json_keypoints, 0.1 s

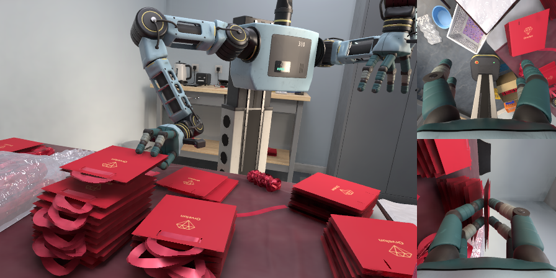R 325 -594 865, 66 -75 -11, 7 -8 99, 1, tips 19 -8 130, 19 9 131, -19 9 130, -19 -8 130. L 475 -15 1038, 0 0 -100, 0 -100 0, 112, tips 19 66 131, 19 -66 131, -19 -66 131, -19 66 131. Camera 893 -769 1057, -84 48 -25, 48 87 6
{"right": {"points": [246.8, -504.0, 877.6, 324.7, -592.8, 854.2, 326.3, -594.5, 875.1], "thumb": [18.6, -7.8, 130.2], "index": [18.6, 9.4, 130.6], "middle": [-18.6, 9.3, 130.2], "ring": [-18.6, -8.0, 129.7]}, "left": {"points": [475.0, -14.8, 1158.3, 474.7, -80.4, 1038.1, 474.7, 51.3, 1038.4], "thumb": [18.6, 66.1, 131.0], "index": [18.6, -66.1, 131.0], "middle": [-18.6, -66.1, 131.0], "ring": [-18.6, 66.2, 131.0]}}

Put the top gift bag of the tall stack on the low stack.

{"right": {"points": [248.7, -502.9, 877.5, 326.7, -591.8, 854.7, 328.2, -593.3, 874.6], "thumb": [18.6, 5.2, 124.0], "index": [18.6, -11.6, 119.3], "middle": [-18.6, -10.1, 119.9], "ring": [-18.6, 9.2, 120.7]}, "left": {"points": [474.9, -14.6, 1158.3, 474.7, -80.3, 1038.2, 474.8, 51.4, 1038.4]}}
